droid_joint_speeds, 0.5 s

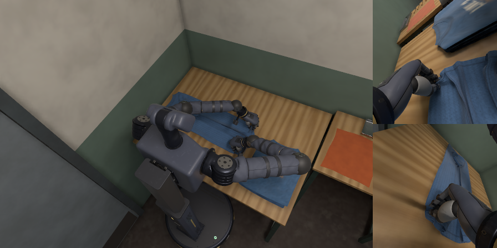R joints 75 52 -118 115 79 -24 -26, 366 -125 818, 1 0 -100, 9 100 0, 0, tips 14 33 124, 22 48 125, 3 48 125, -12 47 122, -28 49 109. L joints 58 -1 -77 54 73 -47 -28, 555 -143 819, 0 0 -100, -26 97 0, 1, tips 14 -37 125, 21 -53 126, 3 -52 127, -13 -47 122, -28 -49 109. Torso joints 743. Base. Camera -276 -457 2243, 38 41 -83, 54 -82 -16

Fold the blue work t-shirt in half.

[0.03, 0.02, 0.01, 0.03, 0.01, -0.03, 0.00, 1.00, 0.000, 0.000, 0.000, 0.000, 0.000, 0.000, 0.000, 0.000, 0.000, 0.000, 0.000, 0.000, 0.000, 0.000, 0.000, 0.01, 0.01, 0.01, 0.02, 0.01, -0.01, 0.00, 1.00, 0.000, -0.002, -0.001, 0.000, 0.003, -0.002, 0.000, 0.002, 0.001, 0.000, 0.000, 0.000, 0.000, 0.000, 0.000, 0.000, 0.000, 0.000, 0.000]
